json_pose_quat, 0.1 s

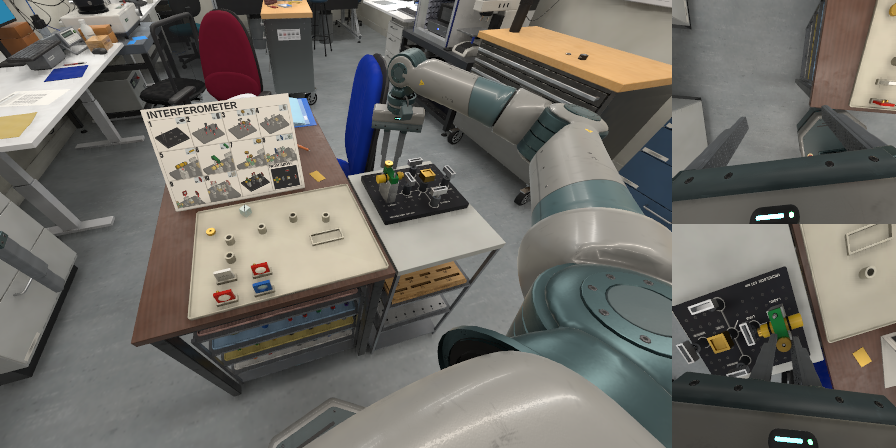R 619 -517 874, 1 0 -100, 66 75 1, 25. L 562 330 937, 0 0 -100, -1 -100 0, 128. Camera 124 -41 1338, 58 -34 -74, -50 -86 0
{"right": {"position": [0.619, -0.517, 0.874], "rotation": [0.003, 0.350, 0.937, 0.003], "gripper": 0.025}, "left": {"position": [0.562, 0.330, 0.937], "rotation": [0.000, -1.000, 0.003, 0.000], "gripper": 0.128}}

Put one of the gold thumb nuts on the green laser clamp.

{"right": {"position": [0.619, -0.516, 0.874], "rotation": [0.003, 0.541, 0.841, 0.002], "gripper": 0.021}, "left": {"position": [0.561, 0.330, 0.937]}}
